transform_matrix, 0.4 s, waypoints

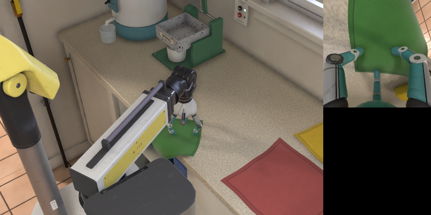R 232 -426 915, 1 0 -100, 94 35 1, 74, tips 0 -45 146, 40 23 147, -38 22 146. Camera -737 270 2114, 63 -39 -67, -57 -82 -6
matrix: -0.347 0.938 0.013 0.232 0.938 0.347 0.001 -0.426 -0.003 0.012 -1.000 0.915; gripper: 0.074; thumb: 0.000 -0.045 0.146; index: 0.040 0.023 0.147; middle: -0.038 0.022 0.146

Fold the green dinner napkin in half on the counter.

matrix: -0.266 0.964 0.012 0.228 0.964 0.267 -0.004 -0.437 -0.007 0.010 -1.000 0.915; gripper: 0.073; index: 0.039 0.022 0.147; middle: -0.039 0.022 0.146
